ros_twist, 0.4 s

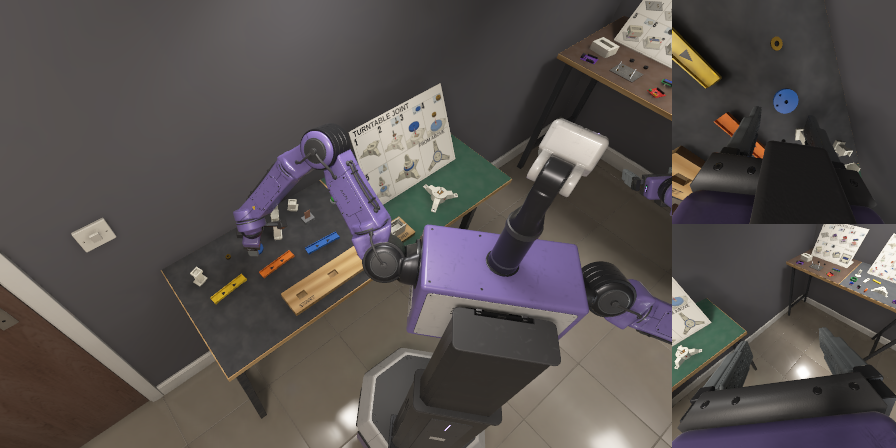R 400 -394 405, 87 -5 -50, 5 -98 19, 94. L 235 650 73, 23 15 -96, 95 15 25, 63. Base. Camera -487 266 1233, 58 10 -81, 17 -99 0

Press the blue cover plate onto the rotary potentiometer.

right_twist: {linear: {x: 0.000, y: 0.000, z: 0.000}, angular: {x: 0.00, y: 0.00, z: 0.00}}
right_gripper: {position: 0.094}
left_twist: {linear: {x: 0.038, y: 0.019, z: -0.088}, angular: {x: -0.45, y: 0.39, z: 0.00}}
left_gripper: {position: 0.063}
cmd_vel: {linear: {x: 0.000, y: 0.000}, angular: {z: 0.000}}
